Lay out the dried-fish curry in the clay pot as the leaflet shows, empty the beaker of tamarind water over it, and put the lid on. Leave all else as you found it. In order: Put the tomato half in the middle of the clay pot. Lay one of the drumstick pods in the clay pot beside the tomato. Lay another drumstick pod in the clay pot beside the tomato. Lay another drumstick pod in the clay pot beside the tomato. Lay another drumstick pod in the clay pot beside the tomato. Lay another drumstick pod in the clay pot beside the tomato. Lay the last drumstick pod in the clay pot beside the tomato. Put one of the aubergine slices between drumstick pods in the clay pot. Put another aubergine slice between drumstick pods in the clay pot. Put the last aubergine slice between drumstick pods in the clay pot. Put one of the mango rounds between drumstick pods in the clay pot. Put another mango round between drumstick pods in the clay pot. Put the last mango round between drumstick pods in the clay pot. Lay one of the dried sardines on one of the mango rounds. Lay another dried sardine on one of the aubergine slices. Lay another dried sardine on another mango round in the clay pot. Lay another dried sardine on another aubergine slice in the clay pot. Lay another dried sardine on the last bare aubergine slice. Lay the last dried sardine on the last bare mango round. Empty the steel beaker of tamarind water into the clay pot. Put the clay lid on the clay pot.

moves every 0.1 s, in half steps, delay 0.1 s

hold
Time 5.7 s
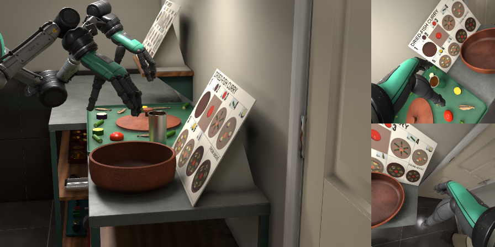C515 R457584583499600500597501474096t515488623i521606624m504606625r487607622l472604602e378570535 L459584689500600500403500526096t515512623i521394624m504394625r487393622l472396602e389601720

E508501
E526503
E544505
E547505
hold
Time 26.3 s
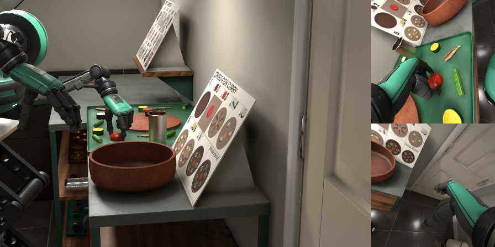C515 R427584549500600500600500491096t515488623i521606624m504606625r487607622l472604602e318540542 L443640720500600500429500571026t515482624i515426626m506456571r490460563l479461557e350620749

Lm500500497r500500497l501499497
Lm500500497r500500497
Lm500500497r500500497l500500498
Lm500500497r500499497l500500498
L500498500
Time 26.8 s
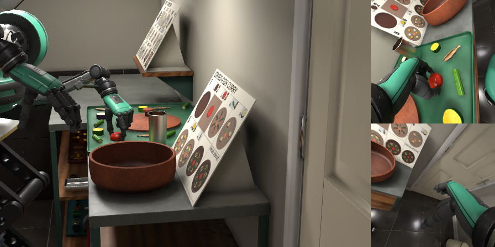C515 R427584549500600500600500491096t515488623i521606624m504606625r487607622l472604602e318540542 L443640720500600500429500571026t515482624i515426626m506456568r490460560l479460555e350620749

L498486499m500500497r500499498l500499498
L499472496
L502458488500502500500
L508452471m500499498r500499499l500499498
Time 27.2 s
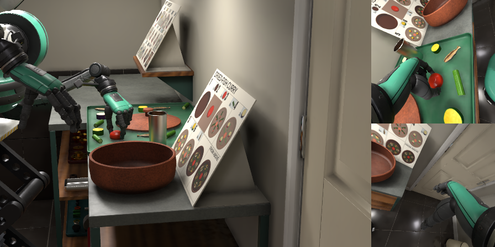C515 R427584550500600500600500491096t515488623i521606624m504606625r487607622l472604602e318540542 L442638720500600500429500571026t515482624i516426626m506456564r490459558l478459552e351620750

L511450449500502500500
L516454427500504500500
L521456408500506500500i501513497r499499499e588506502
L524458392500506500500e604508491
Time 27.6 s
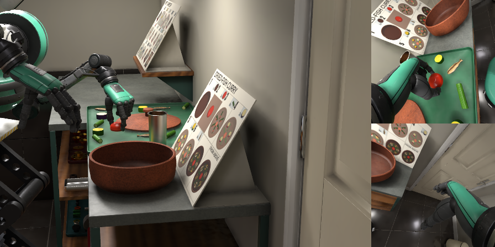C515 R427584549500600500600500491096t515488623i521606624m504606625r487607622l472604602e318540542 L445628710500600500431500572026t515482624i516426626m506455563r490458557l478458551e361620752

L529458379500506500500e618508475
L529462371498508499500e623506455
L529468364498508499500e620506433
L530476362498508499500e609504417
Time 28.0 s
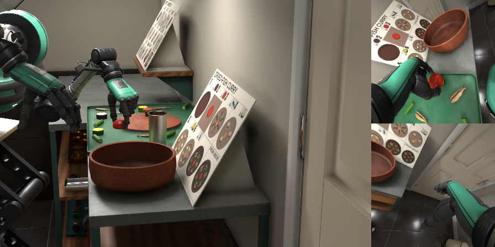C515 R427584549500600500600500491096t515488623i521606624m504606625r487607622l472604602e318540542 L450620687500600501434499575026t515482624i515427625m506455562r490457556l478458550e384621748

L531482359498508499500t502487498i501511498e596498406
L531488359498510499500e580492401
L529494358498510499500e568488399
L528498362499508497500e563478416
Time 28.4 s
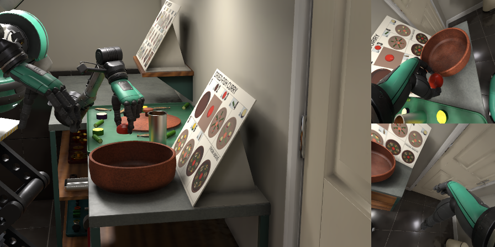C515 R427584549500600500600500491096t515488623i521606624m504606625r487607622l472604602e318539542 L457617659499600501439499579026t516482624i515427625m506455562r490457556l478458550e405621730

L527504370497506497500e566462442
L524506392496504499500e561454464
L518508417498504499500e547458474
L510504446e527472482
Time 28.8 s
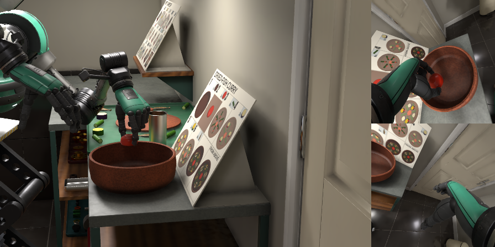C515 R427584549500600500600500491096t515488623i521606624m504606625r487607622l472604602e318540542 L462617633500600501442499582026t516482624i515427625m506455562r490457556l478458550e418614716

L505502474e511488493
hold
hold
hold
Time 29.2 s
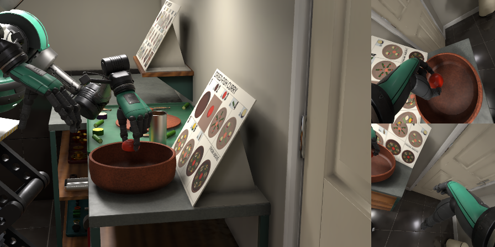C515 R427584549500600500600500491096t515488623i521606624m504606625r487607622l472604602e318539542 L464618626500600501443499582026t516482624i515427625m506455562r490457556l478458550e422610714

hold
L502520501e499500515
L503544503e493506521
L505566504
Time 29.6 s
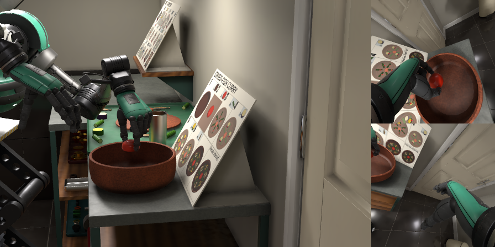C515 R427584549500600500600500491096t515488623i521606624m504606625r487607622l472604602e318539542 L464619626500600500443500582026t516482624i515427625m506455562r490457556l478458550e422610715

L503572503497500501500
L502566501
L502554501
L500540500
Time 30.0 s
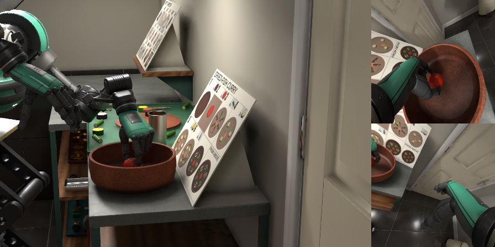C515 R427584549500600500600500491096t515488623i521606624m504606625r487607622l472604602e318540542 L465633627499600500443500582026t516482624i515427625m506455562r490457556l478458550e418613718

L500530500t500491499i501509499
L500518500t500497500i500503500
L500508500t500501500i500499500
Lt500501500
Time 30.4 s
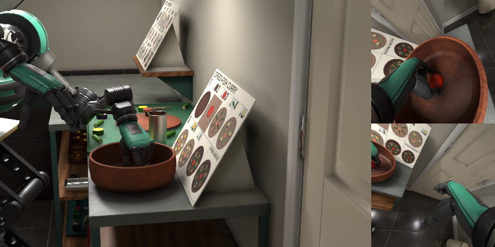C515 R427584549500600500600500491096t515488623i521606624m504606625r487607622l472604602e318540542 L465639627500600499443500582027t516483624i515427625m506455562r490457556l478458550e416615719

Lt500501500i500498500
L500506500t500502500i500497500
Lt500506500i500492500m500500502r500501501l500501501
Lt500506500i500491500m500501506r501503503l501503503
L499506502t499507500i500491500m500502507r500502506l500501504
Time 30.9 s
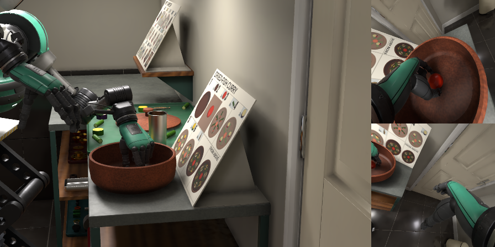C515 R427584549500600500600500491096t515488623i521606624m504606625r487607622l472604602e318539542 L465639626500600499443501582030t516485624i515424625m506455563r490458556l478458551e416615719

Lm500501507l500501503
L499500502t499505500m500500506r500500503l501500505
L499490502t499505500r500500502l501501504
L499472502r500500502l501500504
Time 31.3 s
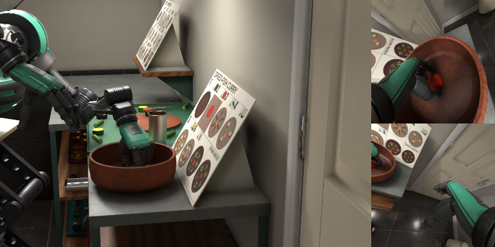C515 R427584549500600500600500491096t515488623i521606624m504606625r487607622l472604602e318540542 L465639627500600500443500582038t515490624i515416625m506457572r490460562l478461555e416615719

L501454503t500497500i500502500r500500502l500500502
L503440510501498498500i500503500r500500502
L505430523503496499500r500500502
L509426547503494499500t500496500i500505500
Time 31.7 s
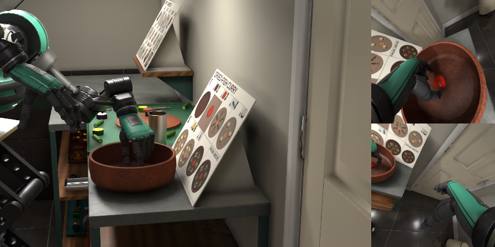C515 R427584549500600500600500491096t515488623i521606624m504606625r487607622l472604602e318540542 L465632627500600500443500582038t515490624i515417625m506457574r490460565l479461559e418613719

L513432572503492497500t500491500i500510500
L520438598504488495500t500489500i500512500
L524446616506486496500t500490500i500505500
L526454627506484496500t500498500i500504500
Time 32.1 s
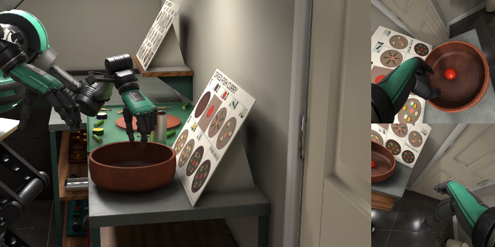C515 R427584549500600500600500491096t515488623i521606624m504606625r487607622l472604602e318540542 L468618641503600501438501578025t515482624i515427625m506457574r490460566l479461559e420609726

L526460634506482496500t500498500m500500501
L528466636508480494500i500503500
L529470637508480494500t501494499i501507499m500500498r500500498l500500499
L529478639508480494500t501500500i500501500m500499500r500500501l501500500
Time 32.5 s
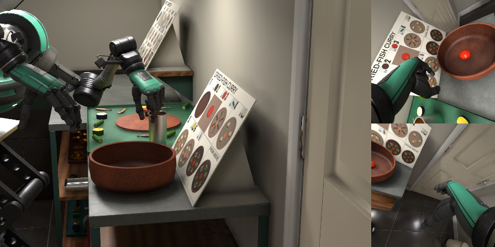C515 R427584549500600500600500491096t515488623i521606624m504606625r487607622l472604602e318540542 L473609667506600506429501570019t515477624i515430625m506457574r490460566l479461559e416605742

L529484639508480494500t500496499i500504499m500500499r500499500
L529490639510480497500t500501501i500497501m500500501r500500501l500500501
L529496639510480497500i500498500m500500501
L529506639508480496500
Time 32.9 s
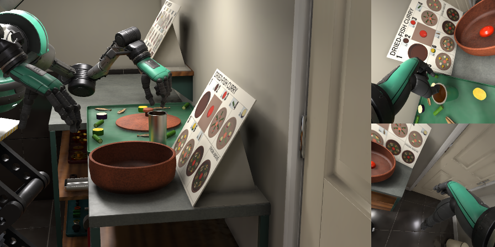C515 R427584549500600500600500491096t515488623i521606624m504606625r487607622l472604602e318540542 L479605695509599512420500560014t515474624i515433625m506457573r490460566l479461559e407600758

L528518636508482496500
L525540618508484496500
L518570589508486496500
L510584556505488498500
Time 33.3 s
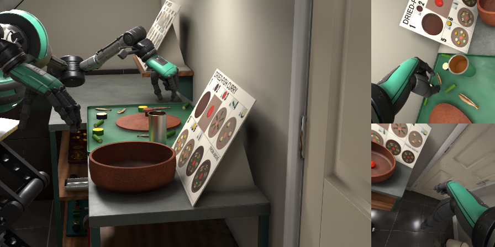C515 R427584549500600500600500491096t515488623i521606624m504606625r487607622l472604602e318540542 L484608723510598518413500549017t515476625i516431625m506456574r490460566l478461560e395595769

L506576527503492497500
L501552509503496499500
L500526500
hold
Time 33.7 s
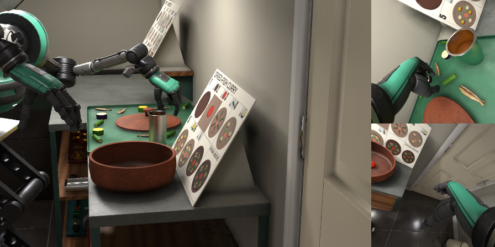C515 R427584549500600500600500491096t515488623i521606624m504606625r487607622l472604602e318540542 L486623731510597521410500544017t515476625i516431625m506456574r490460566l478461560e388597771

hold
hold
hold
L500516494
L501534490
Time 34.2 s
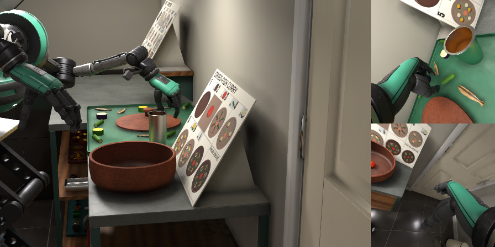C515 R427584549500600500600500491096t515488623i521606624m504606625r487607622l472604602e318540542 L486624731510597522410500544017t515476625i516431625m506456574r490460566l478461560e388597770

L502552488
L501556490
L500552494501500498500
L499542496t500496500i500501501
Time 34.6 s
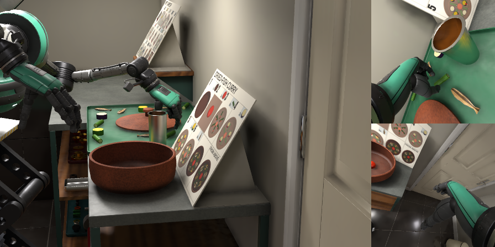C515 R427584549500600500600500491096t515488623i521606624m504606625r487607622l472604602e318540542 L486634728510597522410500544017t515476625i516431625m506456574r490460566l478461560e387601769

L499532497t500493500i500503501
L500522500i500504500
L500512500t500494500i500507500
Lt500495500i500506500
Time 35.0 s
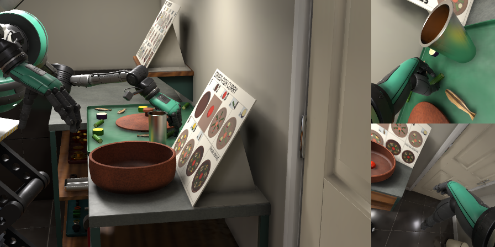C515 R427584549500600500600500491096t515488623i521606624m504606625r487607622l472604602e318540542 L486640728511597522410501544010t515470625i516434626m506456574r490460566l478461560e386603768

L499508502t500494500i500506500
Lt500494499i501508499
hold
Lt501494498i501507498l501500499
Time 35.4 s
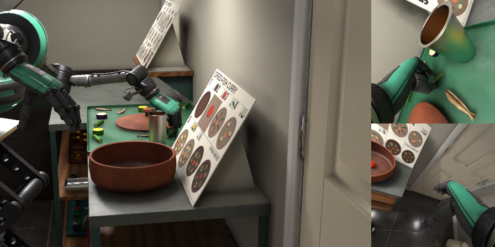C515 R427584549500600500600500491096t515488623i521606624m504606625r487607622l472604602e318539542 L486639728512597522410501544004t514466625i515438626m506456574r490460566l478461560e386603767

Lt501491497i502511496m500500497r500500497l501500498
L497502503t502488496i503514495l501500497
L497492503m500500497r500500497
L499474502i502513496m500500497r500500497l501500497
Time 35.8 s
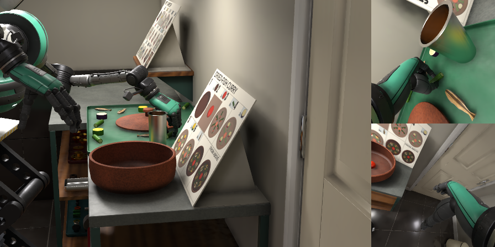C515 R427584549500600500600500491096t515488623i521606624m504606625r487607622l472604602e318540542 L486639728511597522410501544002t515465624i516439626m507456572r490460564l479461557e386603768

L502456501t501490497i501511497m500500497r500500497
L501440498500502500500t500494498i500508498m500500497r500500497l500500498
L499426497500504500500t500495498i500507498m500500497l500500498
L498412493499506502500t501494498m500500497r500499499l500499499
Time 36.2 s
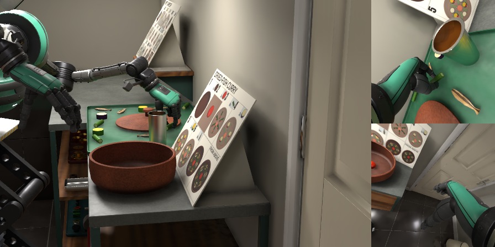C515 R427584549500600500600500491096t515488623i521606624m504606625r487607622l472604602e318540542 L486628728511597522411500545003t515466624i515439626m507456568r490460560l479461554e388599769

L498400489499508502500i501506498
L496392473500510500500m499500500r500498500l500499500
L493388451502512501500
L489406422502514501500
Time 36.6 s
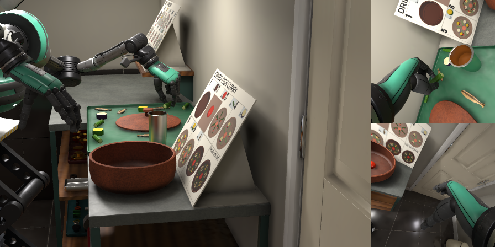C515 R427584550500600500600500491096t515488623i521606624m504606625r487607622l472604602e318540542 L486610724512597521413500550004t515466624i515439626m506456566r490459560l479459554e393595769

L484440391500516500500
L479478370500516500500t501493498i501507498m501500500
L479498364500516500500i501506499
L479510362498516499500
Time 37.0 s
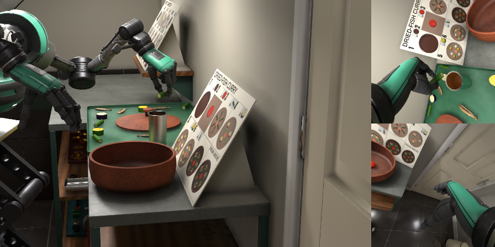C515 R427584549500600500600500491096t515488623i521606624m504606625r487607622l472604602e318539542 L482600701514597520419500559003t515466624i516439626m506456567r490458560l479459554e407596761

L479518364498516499500
L479526364498516499500
L478530366500516500500
L480536366500516500500i501508498
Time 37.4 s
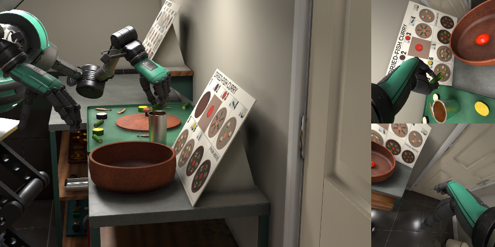C515 R427584549500600500600500491096t515488623i521606624m504606625r487607622l472604602e318539542 L479604673516597518426500567003t515465624i516439626m507456567r490458560l479459554e418600746

L479540368498514499500t501492498i501509497r499500499
L481542375498514499500t501491498i501510497m500500499r499499498l500500499
L482542384498512499500t501490497i501511496m500499498l500499498
L484538404498508499500t502488496m500500497r500499498
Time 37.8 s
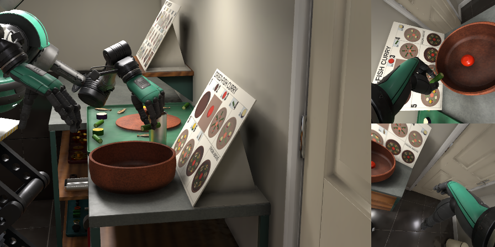C515 R427584549500600500600500491096t515488623i521606624m504606625r487607622l472604602e318539542 L475612647517597517433499574003t515466624i515439626m507456566r490458558l478459553e424604729

L487530426498506499500t502487496i502512496m500499498r500499498
L493520453m500500498l500500499
hold
Lt501492498i502509498
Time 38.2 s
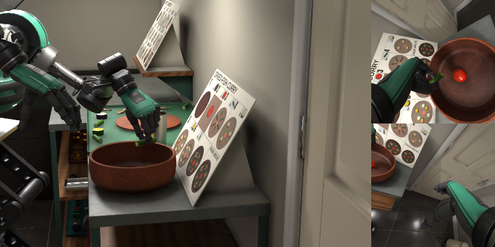C515 R427584549500600500600500491096t515488623i521606624m504606625r487607622l472604602e318540542 L473618633518597516436499577003t515465624i515439626m507455563r490457556l478458551e425605718

Lt501495499i501506499m499500501
L500500500i501506498m499500502r500501501l501500501
Lt500494498m500500503r500501502l501501502
hold
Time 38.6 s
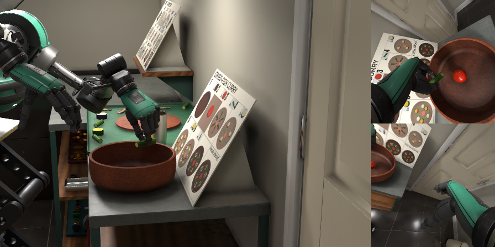C515 R427584549500600500600500491096t515488623i521606624m504606625r487607622l472604602e318540542 L473618633518597516436500577004t515466625i516439626m506455564r490458557l478459552e425606718

hold
hold
L504520506
L511542510
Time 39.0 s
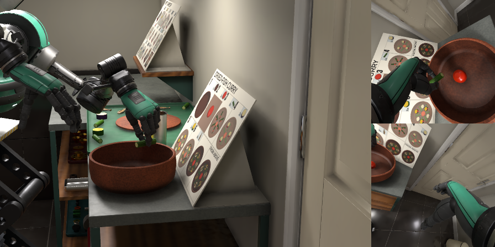C515 R427584549500600500600500491096t515488623i521606624m504606625r487607622l472604602e318540542 L473618633518597515436500577004t515466624i516439626m507455566r490458558l479459553e425606717

L514562513
L513568513
L509564510
L504554506t501494499m500501501r500500501l500500501
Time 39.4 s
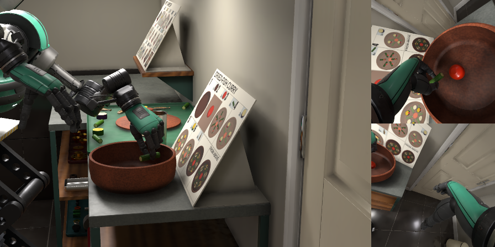C515 R427584549500600500600500491096t515488623i521606624m504606625r487607622l472604602e318540542 L475631636518597516436500577004t515466624i516439626m507455566r490458558l479459553e422609721

L501540503
L500528500t501495499i500505499
L500518500t500498500i500502500m500499500r500500499
L500510500t500500499i500499500m500499499l500500499
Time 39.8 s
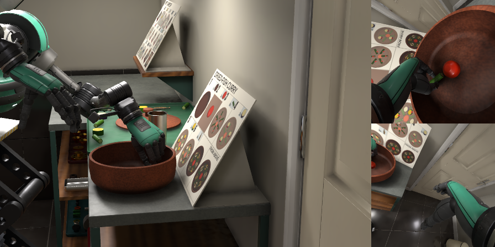C515 R427584549500600500600500491096t515488623i521606624m504606625r487607622l472604602e318540542 L476638636518597516436500577004t515466625i516439626m507456567r490458559l478460554e419612722

Lt500501500i500499500
Lt500502500i500498500
Lt500502500i500497500
L500502500t500504500i500495500
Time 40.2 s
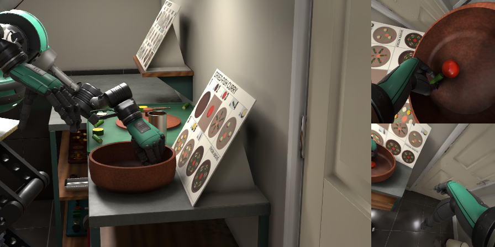C515 R427584549500600500600500491096t515488623i521606624m504606625r487607622l472604602e318540542 L476639636518597516436500577007t515468625i516438626m507455566r490458558l478460553e419612722

Li500494500
Li500494500
hold
L500494500i500497500
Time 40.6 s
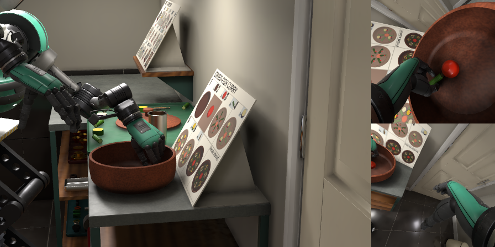C515 R427584549500600500600500491096t515488623i521606624m504606625r487607622l472604602e318540542 L476639636518597516436500577012t514471625i516433625m507455566r490458558l478460553e419612722

L500484500t501501499
L500466500i499500500m500500501r500500501l501500501
L501452503t500501500i499503500m500501505r500502503l501501503
L499438515t500504500i500499500m499500506r500503504l501502503
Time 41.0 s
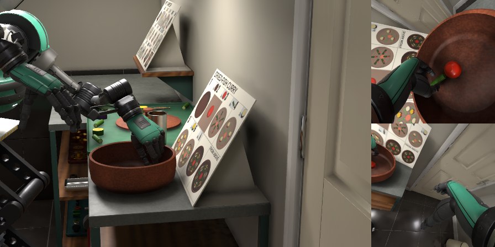C515 R427584549500600500600500491096t515488623i521606624m504606625r487607622l472604602e318540542 L476635636518597516436500577014t515472624i515431625m507455566r490458559l478460554e419611722

L502430532500496500500i500499500m499501505r500502504l501502503
L503428558499494502500t500503500m500501503r500500502l500501502
L503434584499490502500m500500502r500500502l500500502
L504440607497488503500m500500502r500500502e491478575
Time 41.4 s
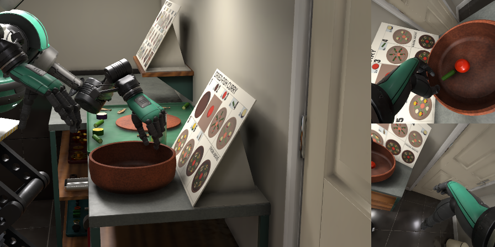C515 R427584549500600500600500491096t515488623i521606624m504606625r487607622l472604602e318540542 L476619647517597516433500574017t515476624i515431625m506457573r490460563l479462558e422607728

L502446625497486503500r500500502l500500501
L498452637499484504500l500499501
L491460643498484506500r500499501
L483466642496482505500
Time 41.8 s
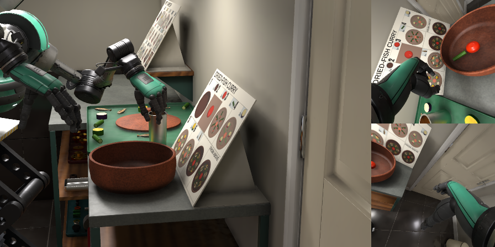C515 R427584549500600500600500491096t515488623i521606624m504606625r487607622l472604602e318540542 L476610670515598515426501568017t515476624i515431625m506457574r490460565l478461559e418604742

L474472643496480505500
L466480638498480506500
L459488632498482506500
L456494618496484505500e394452582
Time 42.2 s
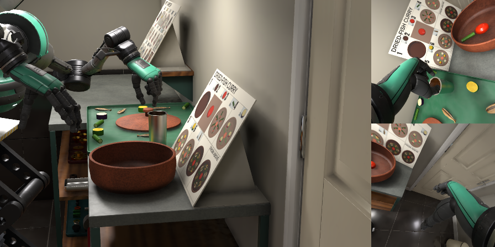C515 R427584549500600501600500491096t515488623i521606624m504606625r487607622l472604602e318540542 L470605698510599513418501558017t515476624i515431625m506457574r490460566l478461559e403598762

L456498605497484503500e393464561
L456500593499486504500e401498530
L453502589499486504500e407534500
L448506592497486503500e407562477
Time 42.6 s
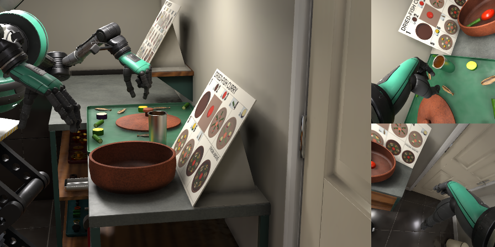C515 R427584549500600500600500491096t515488623i521606624m504606625r487607622l472604602e318540542 L461604718508599512413501549017t515476624i515431625m506457574r490460566l478461559e382592775

L438512601497484503500e402572460
L427518608499482504500e398570446
L417524613499482504500
L409530613498482506500
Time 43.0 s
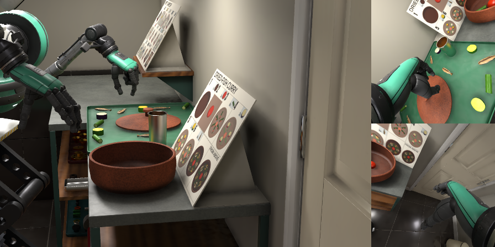C515 R427584549500600500600500491096t515488623i521606624m504606625r487607622l472604602e318540542 L447606738506599510408502539017t515476624i515431625m506457574r490460566l478461559e362606767

L404534609496484505500
L408542602499484504500
L415552594499486504500
L432558574499490504500
